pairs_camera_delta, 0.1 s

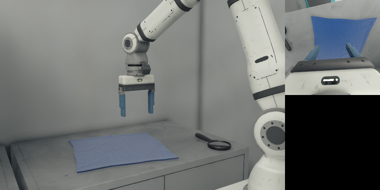R -18 54 962, 2 99 14, -90 8 -43, 90. Camera 337, -1 -99 -14

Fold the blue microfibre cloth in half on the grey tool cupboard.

position x=-53 y=+21 z=+1 rotation rx=+0.0 ry=+1.5 rz=+0.2 grip=-4
